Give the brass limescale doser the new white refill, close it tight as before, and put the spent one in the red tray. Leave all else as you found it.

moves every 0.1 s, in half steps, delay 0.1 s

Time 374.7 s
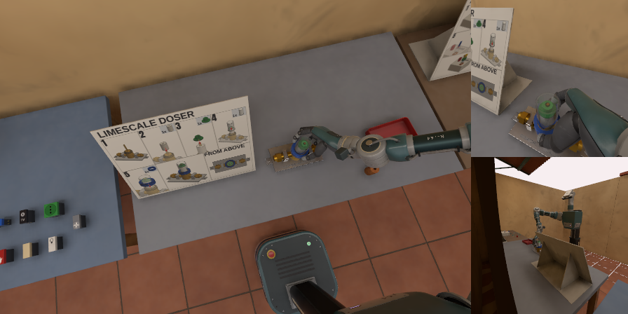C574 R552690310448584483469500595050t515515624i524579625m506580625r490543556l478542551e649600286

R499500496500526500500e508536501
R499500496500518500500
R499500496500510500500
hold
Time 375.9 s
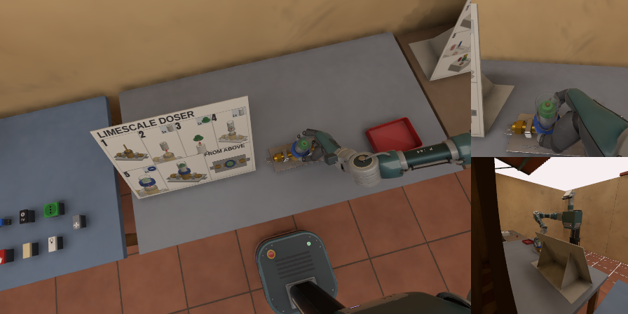C574 R552690310445584502503500600050t515514624i524579625m506580625r490543556l478542551e650612287

R499500496500516500500
Re500516500
hold
R500500498500502500500
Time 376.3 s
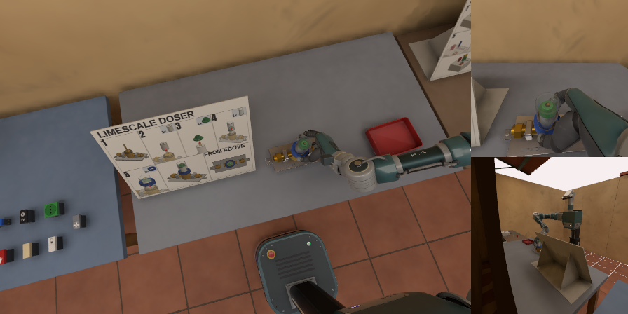C574 R552690310446584507513500599050t515515624i524579625m506580625r490543556l478542551e649616288

hold
hold
R499500496500506500500
R499500496500512498500e493516503
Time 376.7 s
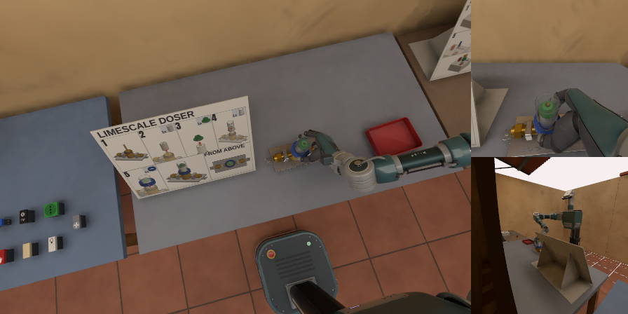C574 R552690310446584508515500599050t515515624i524579625m506580625r490543556l478542551e649617288

R499500496500516498500
R499500496500520500500e490530502
R499500494500522500500
R501500494500520500500
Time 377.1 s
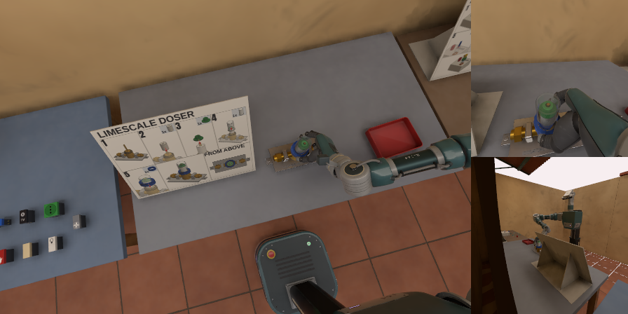C574 R551690309447584514527500596050t513515624i524579625m507580626r490543556l478542551e646622288

R501502496500518500500
R501502496502516500500
R501502496502512500500t506532492m499482495
hold
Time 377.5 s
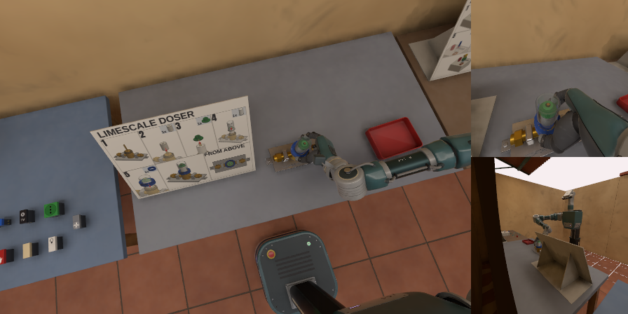C574 R551690309448583519535500594050t512515624i524579625m507581626r490543556l478542551e644623289

R501502496500504498500
Rt508532492m498481495
hold
hold
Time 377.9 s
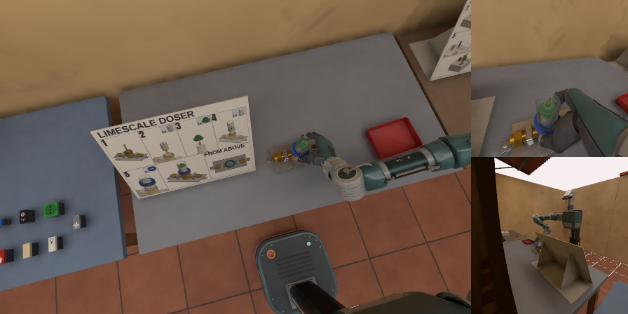C574 R551690309449584519536500593050t513515624i525579625m506581626r490543556l478542551e643624289

R501502496500508500500
R501502496500512500500e492516501
R501502496500516500500
R501502496500516498500t509532492e490528500
hold
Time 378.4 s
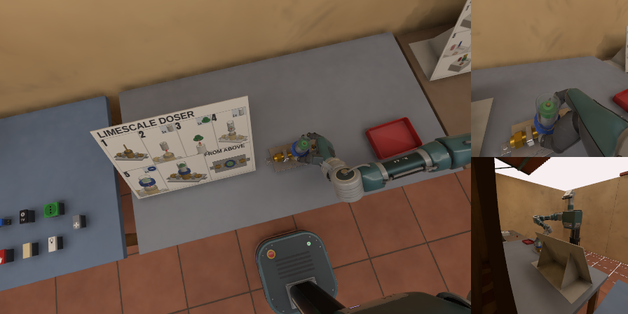C574 R551690309450584522541501591050t513515624i525579625m506581626r490543556l478542551e642625290

hold
hold
Rt505516498i498491499m500490498
Rt499500500i500499500m500499500
Rt500499500i500501500m500501500
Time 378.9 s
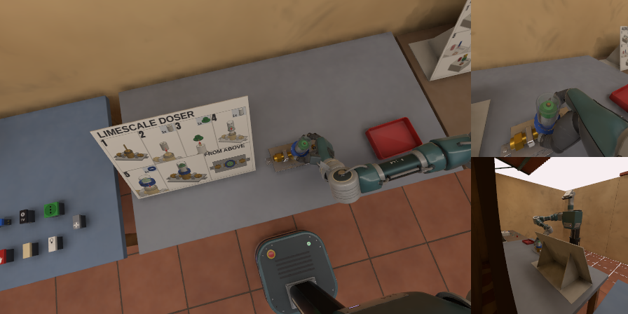C574 R551690309451584524544500590051t514514624i525580626m507581626r490543556l478542551e641628290

Rt500499500i500502500m499502500
Rt499499500i500502500m500502500
Rt499498500i500502500m500503500
Rt500491500i499508500m500507500r500498504l500499501
Rt501489500i499511500m500511500r500499503l501497503
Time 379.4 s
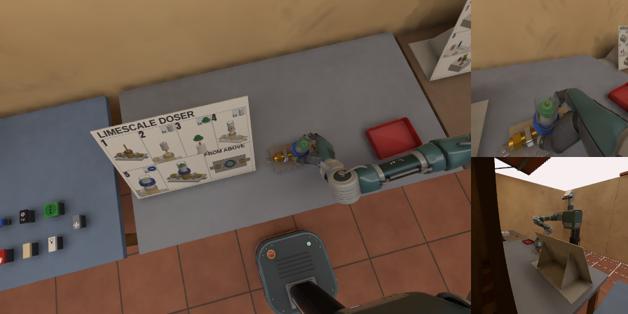C574 R552690309452584524545500589057t514512624i525583626m506584626r490543556l478542551e641628290

Rt501492500i499507500m500507500r500498507l501498505
Rm500502500r500500504l500499503
R498494498t501498500i499501500m500500499r500500504l500500502
R498486498r500500502l500500502
